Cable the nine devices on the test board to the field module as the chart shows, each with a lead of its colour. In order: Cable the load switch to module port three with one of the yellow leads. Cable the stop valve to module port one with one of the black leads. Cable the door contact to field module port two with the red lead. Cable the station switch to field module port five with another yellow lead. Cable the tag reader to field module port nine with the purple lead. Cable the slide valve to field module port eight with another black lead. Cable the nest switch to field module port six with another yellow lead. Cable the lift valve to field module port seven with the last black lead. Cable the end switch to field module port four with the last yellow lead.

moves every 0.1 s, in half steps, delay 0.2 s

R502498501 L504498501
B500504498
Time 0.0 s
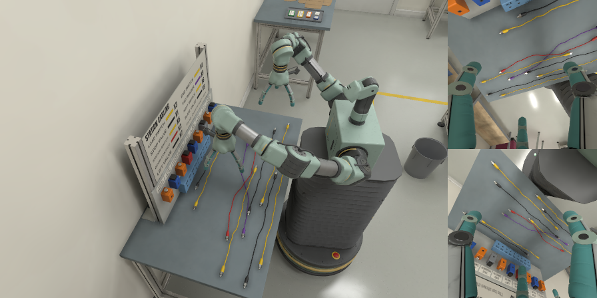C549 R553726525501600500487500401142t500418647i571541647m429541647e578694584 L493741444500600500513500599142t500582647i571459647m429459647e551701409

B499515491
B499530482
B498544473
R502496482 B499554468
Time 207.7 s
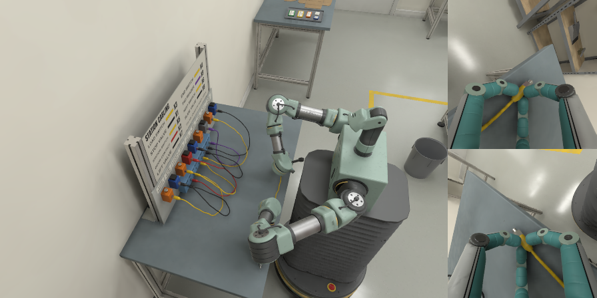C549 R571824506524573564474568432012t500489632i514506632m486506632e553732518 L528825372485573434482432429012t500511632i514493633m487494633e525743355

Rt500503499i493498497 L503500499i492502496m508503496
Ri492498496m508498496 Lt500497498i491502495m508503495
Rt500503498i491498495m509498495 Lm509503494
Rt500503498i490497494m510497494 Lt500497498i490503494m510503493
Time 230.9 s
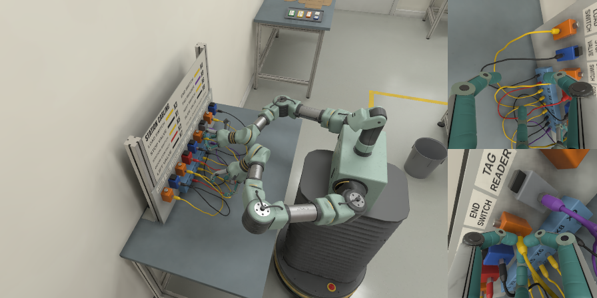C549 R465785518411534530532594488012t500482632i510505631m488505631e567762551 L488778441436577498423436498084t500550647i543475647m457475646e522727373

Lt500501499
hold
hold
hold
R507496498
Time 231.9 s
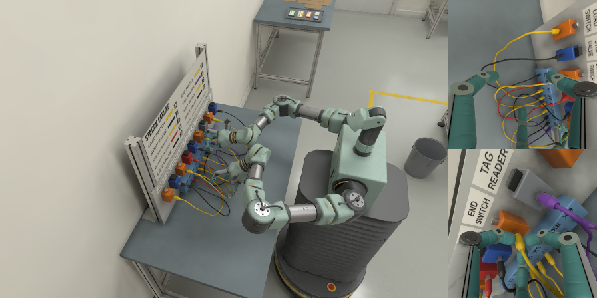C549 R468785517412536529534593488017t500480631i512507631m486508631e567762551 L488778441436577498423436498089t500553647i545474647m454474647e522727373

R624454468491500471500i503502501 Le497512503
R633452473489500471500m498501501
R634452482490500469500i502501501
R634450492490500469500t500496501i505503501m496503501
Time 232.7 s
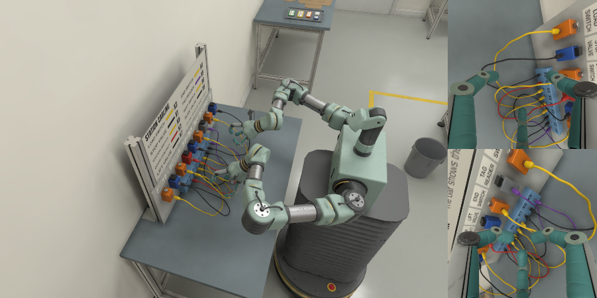C549 R505773511426563524560577480036t500474633i522513633m478513633e575743561 L488778441436577498423436498089t500553647i545474647m454474647e522728373

R588470510491502471500i514508507
R562478505493502476500
R535486502495502483500
Rt500499500i501501500
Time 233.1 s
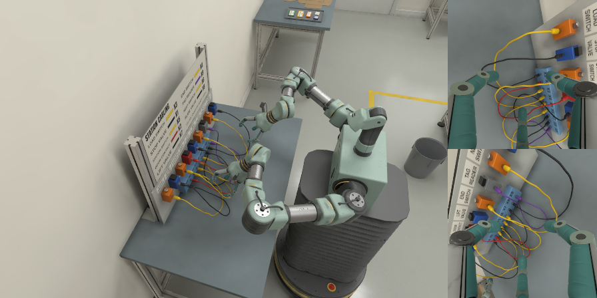C549 R523768513439577520573564476087t500449647i545526647m455526647e585728567 L488778441436577498423436498089t500553647i545474647m454474647e521728373

R506496500t500498500
hold
hold
hold
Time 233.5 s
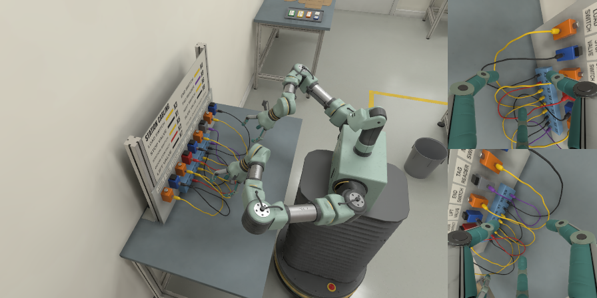C549 R525767513442579519575561475089t500448646i546526647m455526647e585726567 L488778441436577498423436498089t500553647i545474647m454474647e521728373

hold
hold
hold
hold
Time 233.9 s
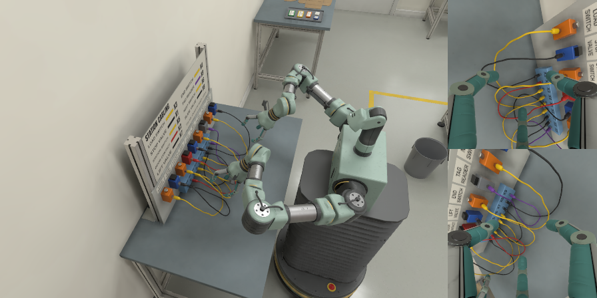C549 R525767513442579519575561475089t500447646i546527647m455526647e585726567 L488778441436577498423436498089t500553647i545474647m454474647e521728373

hold
hold
hold
hold
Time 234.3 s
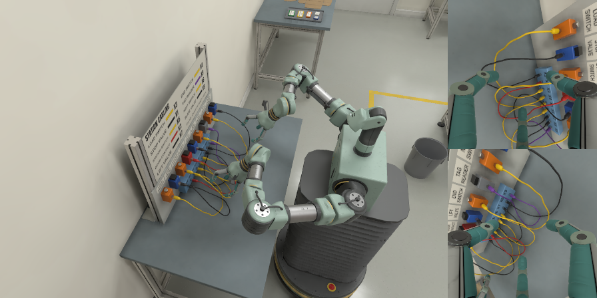C549 R525767513442579519575561475089t500447646i546527647m455526647e585726567 L488778441436577498423436498089t500553647i545474647m454474647e521728373

done
